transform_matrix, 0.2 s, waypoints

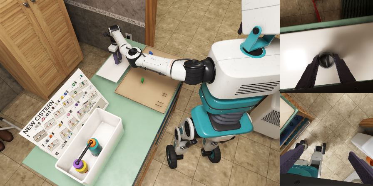R 336 -190 1179, 0 0 -100, 0 -100 0, 128. L 522 574 852, -1 0 -100, 84 -54 0, 44. Base. Camera -445 534 1849, 55 -7 -83, -12 -99 0
right matrix: 1.000 0.000 -0.001 0.336 0.000 -1.000 -0.001 -0.190 -0.001 0.001 -1.000 1.179; gripper: 0.128
left matrix: 0.537 0.843 -0.007 0.522 0.843 -0.537 -0.002 0.574 -0.006 -0.005 -1.000 0.852; gripper: 0.044
base: 0.000 0.000 0.000

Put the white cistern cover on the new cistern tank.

right matrix: 1.000 0.000 0.000 0.336 0.000 -1.000 0.000 -0.191 0.000 0.000 -1.000 1.179
left matrix: 0.545 0.838 -0.003 0.511 0.838 -0.545 0.001 0.566 -0.001 -0.004 -1.000 0.882; gripper: 0.034
